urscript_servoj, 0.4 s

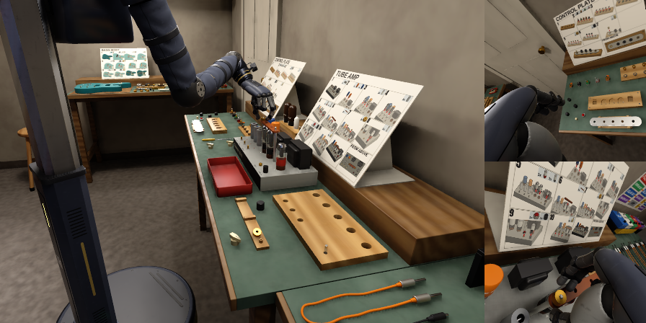R joints 20 2 -23 86 -35 -109 91, 518 -229 179, 2 -10 -99, 16 -98 10, 30, tips 15 24 124, 24 69 125, 6 69 125, -10 40 66, -22 39 59. L joints 33 74 -18 129 63 -84 43, 459 330 454, 0 0 -100, -100 0 0, 96, tips 15 12 123, 21 -106 124, 4 -106 125, -13 -107 122, -28 -104 102. Torso joints 931. Base. Camera -291 -956 450, 64 66 -38, 72 -69 0
servoj([0.3464, 0.0330, -0.4003, 1.5059, -0.6119, -1.9087, 1.5835]) # right
rq_move(174) # right
set_thumb([0.015, 0.024, 0.124]) # right
set_index([0.024, 0.069, 0.125]) # right
set_middle([0.006, 0.069, 0.125]) # right
set_ring([-0.010, 0.040, 0.066]) # right
set_little([-0.022, 0.039, 0.059]) # right
servoj([0.5717, 1.2845, -0.3095, 2.2564, 1.1047, -1.4688, 0.7443]) # left
rq_move(0) # left
set_thumb([0.015, 0.012, 0.123]) # left
set_index([0.021, -0.106, 0.124]) # left
set_middle([0.004, -0.106, 0.125]) # left
set_ring([-0.013, -0.107, 0.122]) # left
set_little([-0.028, -0.104, 0.102]) # left
set_torso([0.931])
set_base([0.000, 0.000, 0.0000])

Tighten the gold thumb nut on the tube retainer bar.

servoj([0.2235, 0.2553, -0.4893, 1.7623, -0.3960, -1.6246, 1.2450]) # right
rq_move(175) # right
set_little([-0.021, 0.039, 0.059]) # right
servoj([0.5754, 1.2824, -0.3105, 2.2593, 1.1041, -1.4737, 0.7467]) # left
